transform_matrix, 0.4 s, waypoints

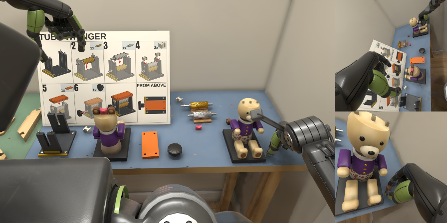R 369 -524 19, 17 10 -98, 83 -55 8, 6, tips 15 31 125, 15 60 126, 6 43 74, -10 40 66, -21 39 60. L 389 1 321, 0 0 -100, -57 82 0, 43, tips 15 -7 124, 15 -86 125, 6 -43 74, -10 -41 65, -21 -39 60. Camera -109 -205 546, 78 -3 -62, -4 -100 0
right matrix: 0.529 0.832 0.167 0.369 0.830 -0.548 0.104 -0.524 0.178 0.084 -0.980 0.019; gripper: 0.006; thumb: 0.015 0.031 0.125; index: 0.015 0.060 0.126; middle: 0.006 0.043 0.074; ring: -0.010 0.040 0.066; little: -0.021 0.039 0.060
left matrix: -0.821 -0.571 0.004 0.389 -0.571 0.821 -0.004 0.001 -0.001 -0.005 -1.000 0.321; gripper: 0.043; thumb: 0.015 -0.007 0.124; index: 0.015 -0.086 0.125; middle: 0.006 -0.043 0.074; ring: -0.010 -0.041 0.065; little: -0.021 -0.039 0.060

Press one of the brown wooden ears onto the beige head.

right matrix: 0.529 0.832 0.167 0.369 0.830 -0.548 0.104 -0.524 0.178 0.083 -0.980 0.019; gripper: 0.000; thumb: 0.016 0.046 0.120; index: 0.018 0.046 0.120; middle: 0.006 0.044 0.070; ring: -0.010 0.040 0.061; little: -0.020 0.040 0.055
left matrix: -0.821 -0.571 0.003 0.389 -0.571 0.821 -0.003 0.001 0.000 -0.004 -1.000 0.321; index: 0.015 -0.087 0.125; middle: 0.006 -0.044 0.074; little: -0.021 -0.039 0.059
